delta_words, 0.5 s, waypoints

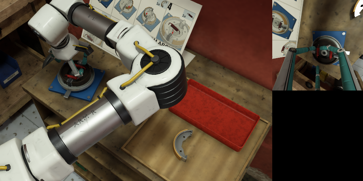R -193 793 690, 11 93 34, -72 31 -62, 63, tips 0 -16 200, 13 8 199, -71 41 200. Base. Camera 858, 0 81 59, 100 0 0

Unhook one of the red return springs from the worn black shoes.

R left 1 down 5 close 1t500502500i498499500m500500500 B500500500
